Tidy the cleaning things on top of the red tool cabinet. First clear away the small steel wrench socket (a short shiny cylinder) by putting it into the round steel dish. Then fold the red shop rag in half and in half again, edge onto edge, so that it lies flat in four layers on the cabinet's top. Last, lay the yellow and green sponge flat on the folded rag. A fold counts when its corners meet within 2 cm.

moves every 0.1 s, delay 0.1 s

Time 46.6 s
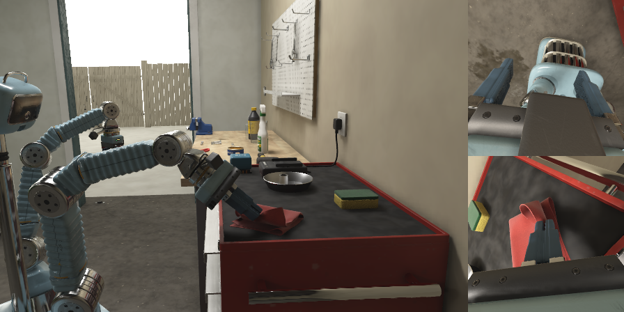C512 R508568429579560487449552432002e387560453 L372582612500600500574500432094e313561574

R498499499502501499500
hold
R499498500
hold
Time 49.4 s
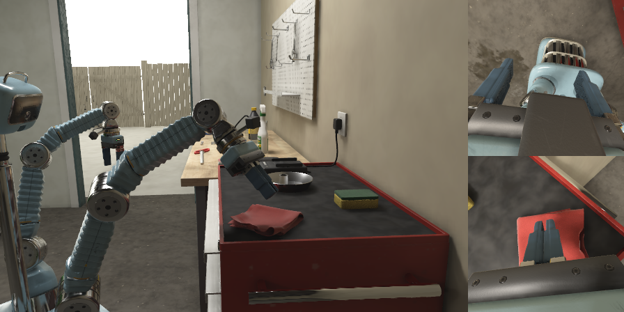C512 R520561440559571462446500416000e421566462 L372582612500600500574500432094e313561574

R512518514
R506516508
R503512506
R501507504
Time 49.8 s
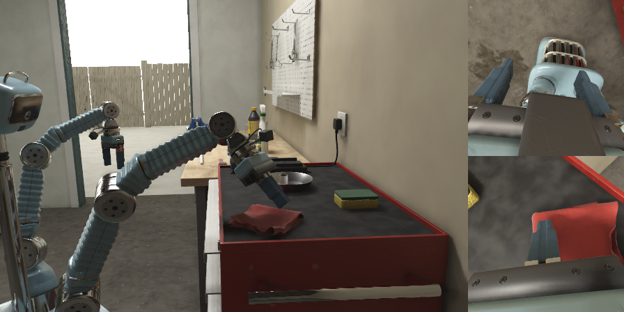C512 R525569445559571462446500416000e420566462 L372582612500600500574500432094e313561573

R501504504
R502501505
R502500506
R502498505
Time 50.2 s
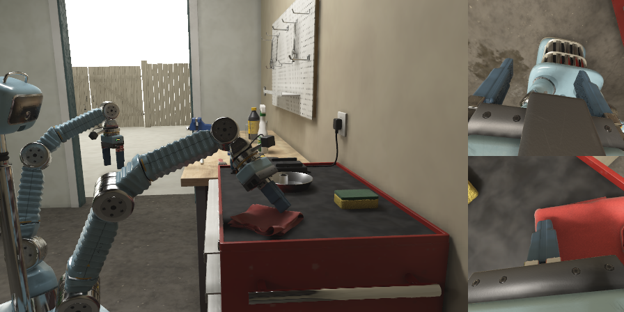C512 R526571447559571462446500416000e421566462 L372582612500600500574500432094e313561573

R501498504
R501498503
hold
hold
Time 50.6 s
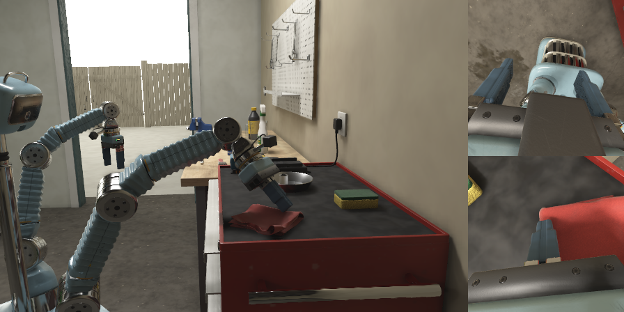C512 R527571448559571462446500416000e422566463 L372582612500600500574500432094e313561573

hold
R499492497
R501486493
R505487486
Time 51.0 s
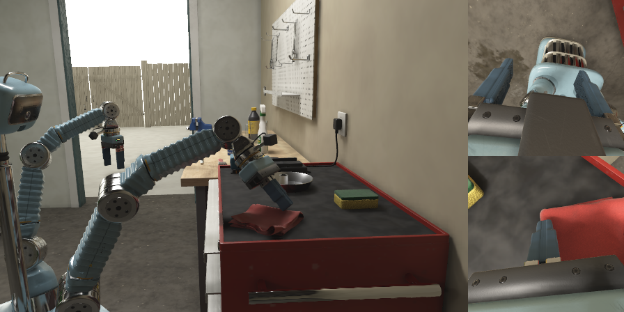C512 R527569447559571462446500416000e424567464 L372582612500600500574500432094e313561573

R507492480
R507499482
R505504488
R503507496
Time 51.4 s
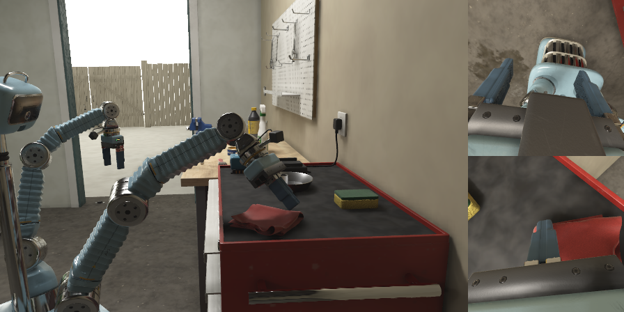C512 R530568441559571462446500416000e429570464 L372582612500600500574500432094e313561573

R502506500
R502503504
R503501505
R503500506
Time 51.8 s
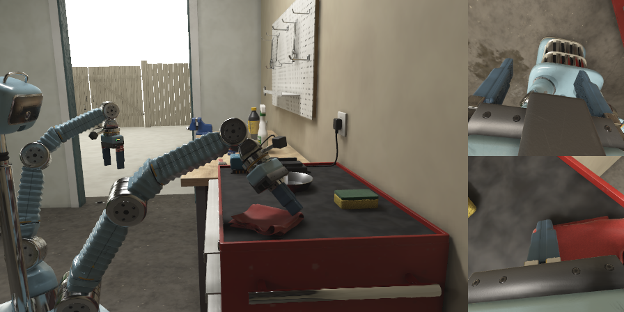C512 R532571441559571462446500416000e428570464 L372582612500600500574500432094e313561573

R502499506
R501498506
R501498504
R501498503
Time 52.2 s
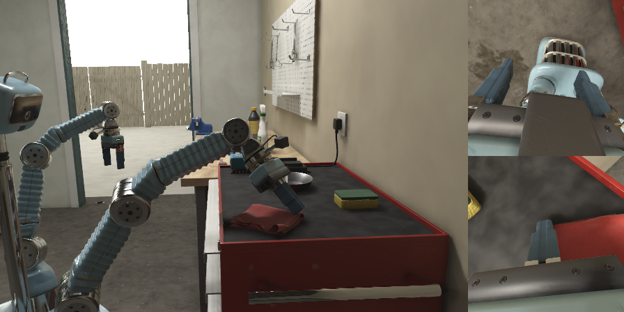C512 R533571444559571462446500416000e430571465 L372582612500600500574500432094e313561573

R500498501
hold
hold
R498499500
R498501500
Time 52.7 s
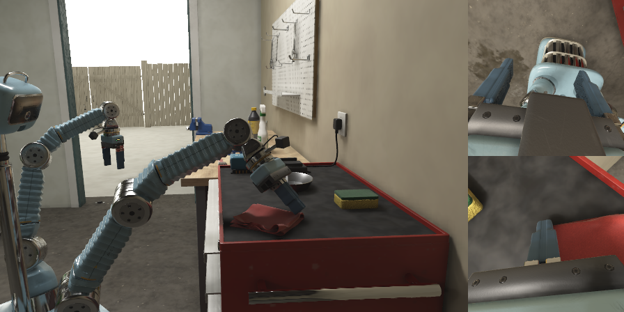C512 R534571444559571462446500416000e430571465 L372582612500600500574500432094e313561573

R499501500
R499499500
R497490500500500499500
R493478500499500498529
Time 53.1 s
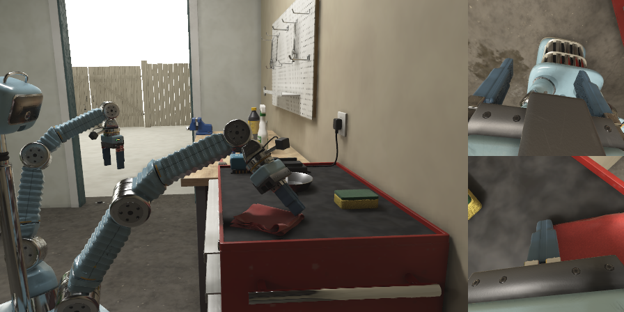C512 R533571444560571462446500416000e430571465 L372582612500600500574500432094e313561573

R482471499499499498500
R469470497500497499540
R457471495500497500540
R451473495500496501540
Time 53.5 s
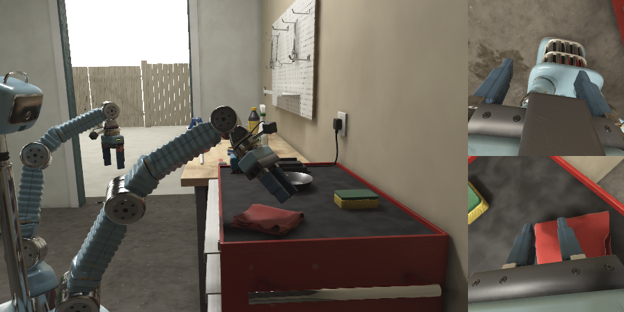C512 R523560443562569463448500414049e422567463 L372582612500600500574500432094e313561573

R453476495501496501540
R461480495501497501530
R477488497
hold
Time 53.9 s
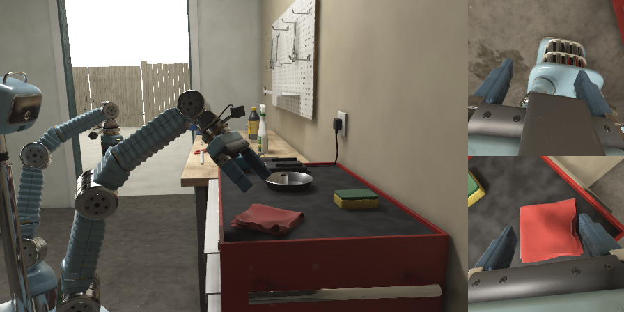C512 R507552442563570466452501412093e410563458 L372582612500600500574500432094e313561574

R498499500500500501500
hold
hold
R513497507499496497497
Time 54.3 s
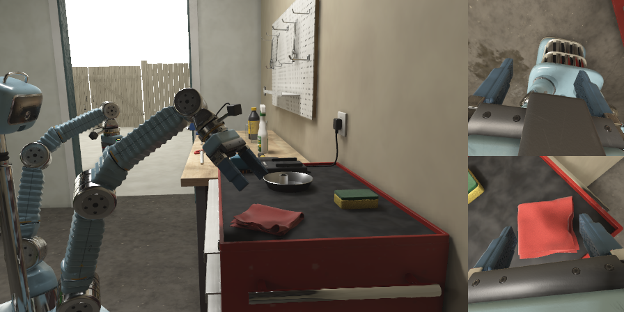C512 R507552442562571466452500412093e410563458 L372582612500600500574500432094e313561574

R527495514498491493500
R539494520497488490496
R542493522497487489493
R545494525496485489500
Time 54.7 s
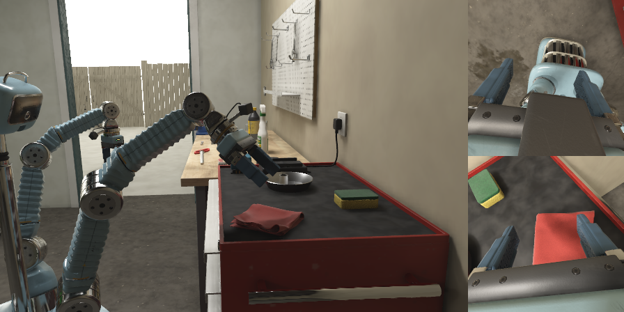C512 R521551449574562474465501406083e416564460 L372582612500600500574500432094e313561573

R546497525496485488500
R545504524498485489500
R545513523499485490500
R545518524499485491500
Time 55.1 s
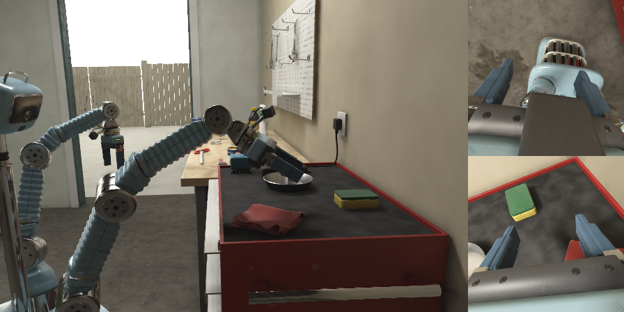C512 R540553458586550488486501401083e423567463 L372582612500600500574500432094e313561573

R544520523499486491500
R541519521500487491500
R534516517500489493500
R519508510500493495500e514510496
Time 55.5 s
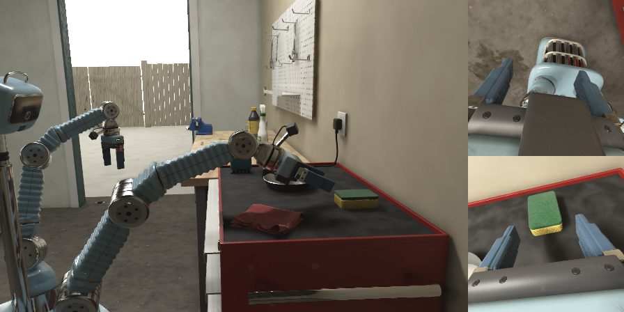C512 R557562467591541504504500400083e432572463 L372582612500600500574500432094e313561573

R506501504e505504495
hold
hold
R499499500
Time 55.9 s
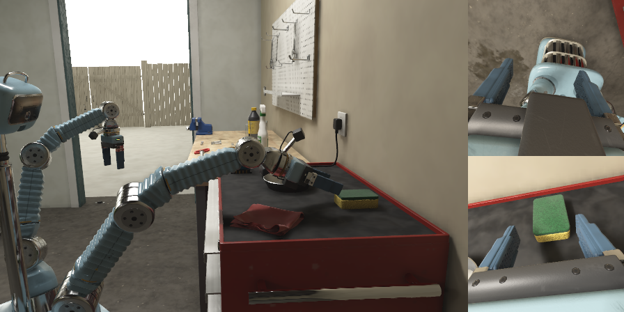C512 R559563468592539506507500400083e433573462 L372582612500600500574500432094e313561573

R503502499
R511508498500500501500
R518513498
R520513499500501499500e522517500
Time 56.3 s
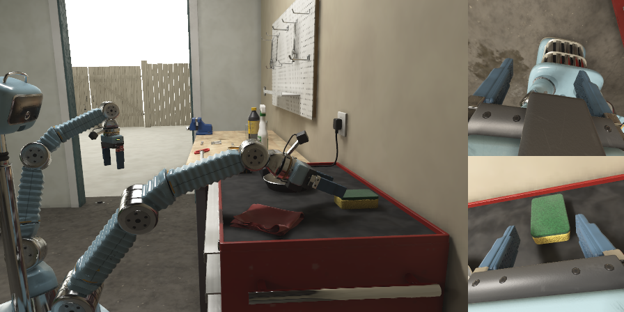C512 R564566467591540506507500400083e438576463 L372582612500600500574500432094e313561573

R518509500e519517500
R515504499501500498500e519516502
R510501501500500498463e514512503
R504501500
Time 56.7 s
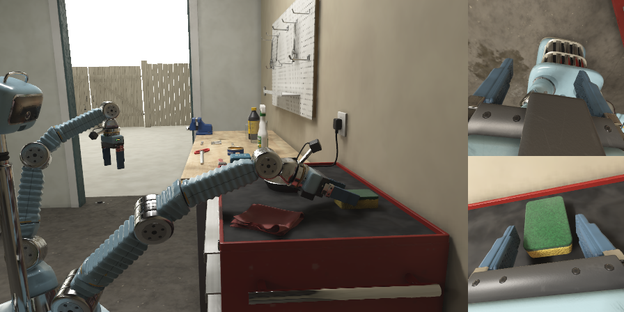C512 R571570467592538506506500400075e445582463 L372582612500600500574500432094e313561573

R500500500500500499500
hold
hold
hold
hold
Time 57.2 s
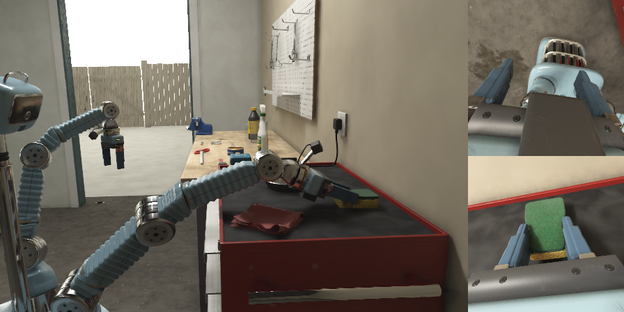C512 R571570467593537506506500400048e444582462 L372582612500600500574500432094e313562573

hold
R495489500
R491479500
R484471499500500500497
R479471498500500499496e492492496
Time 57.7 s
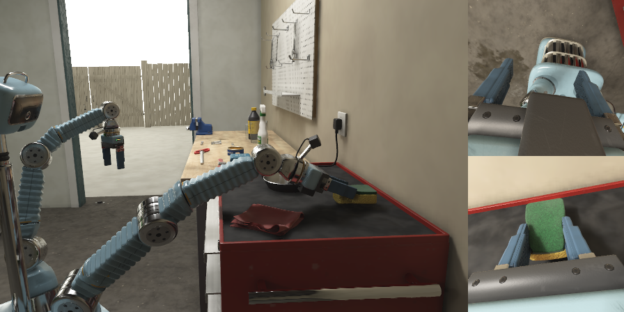C512 R568564467592538506506500400046e445583464 L372582612500600500574500432094e313562573

R475473497500500499508e483485491
R476481498500500500497e480483491
R484489500e486489495
Re495496498
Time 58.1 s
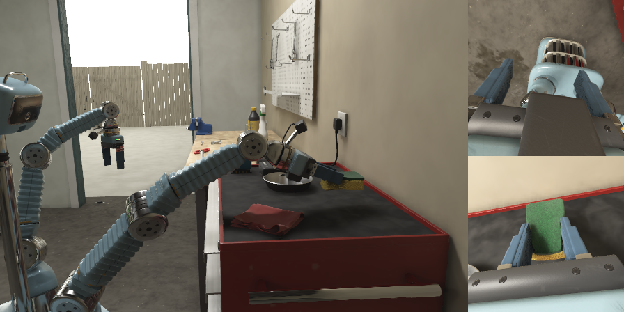C512 R560556466593537506506500400042e438577461 L372582612500600500574500432094e313562573

hold
hold
R498498500500500500497
R498498500500500500496
